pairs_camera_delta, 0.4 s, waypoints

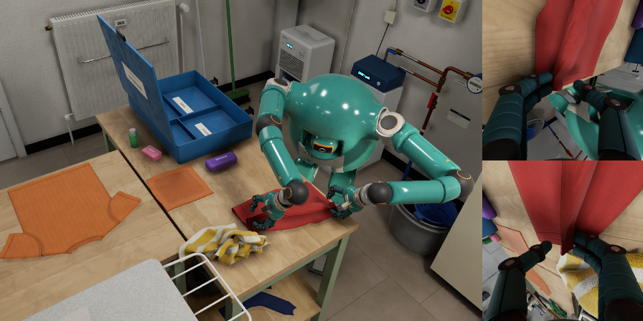R 50 187 1457, -49 39 78, 38 90 -21, 32, tips 0 -25 146, 12 24 147, -12 24 147. L 325 152 1522, -42 22 88, -41 -91 3, 32, tips 0 25 146, 12 -24 147, -12 -24 147. Base. Camera 1925, 4 -76 -64

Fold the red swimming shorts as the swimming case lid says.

R: position x=+12 y=-19 z=-21 rotation rx=-8.6 ry=+0.7 rz=-5.0 grip=+5 thumb thumb_x=+0 thumb_y=-2 thumb_z=+0 index index_x=+0 index_y=+2 index_z=+0 middle middle_x=+0 middle_y=+3 middle_z=+0 | L: position x=+11 y=-7 z=-27 rotation rx=-4.1 ry=+1.7 rz=-2.3 grip=+5 thumb thumb_x=+0 thumb_y=+2 thumb_z=+0 index index_x=+0 index_y=-2 index_z=+0 middle middle_x=+0 middle_y=-2 middle_z=+0 | base forward=+0 left=+0 turn_left=+0.0
